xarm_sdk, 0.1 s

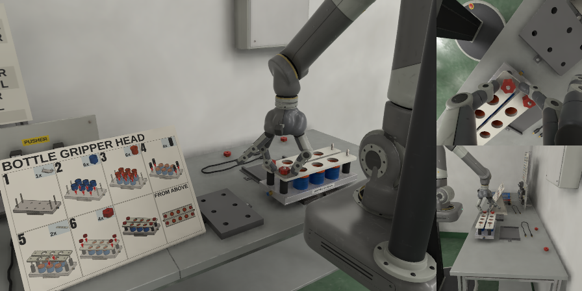R 359 29 132, 0 0 -100, 83 55 0, 38, tips 0 -32 176, 30 123 159, 0 30 178, -30 123 159. Base. Camera -268 625 524, 80 -48 -36, -53 -85 -4
arm.set_servo_cartesian([359.0, 29.0, 131.7, 179.8, -0.1, 123.4])
arm.set_gripper_position(214)
arm.move_thumb(0.0, -32.1, 175.6)
arm.move_index(30.3, 122.7, 158.8)
arm.move_middle(0.0, 29.6, 178.1)
arm.move_ring(-30.3, 122.9, 158.7)
base.move(0.0, 0.0, 0.0)

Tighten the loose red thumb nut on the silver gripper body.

arm.set_servo_cartesian([359.0, 29.1, 130.7, 179.8, -0.1, 147.9])
arm.move_thumb(0.0, -32.2, 175.6)
arm.move_index(30.3, 125.2, 156.4)
arm.move_middle(0.0, 29.7, 178.0)
arm.move_ring(-30.3, 125.3, 156.4)
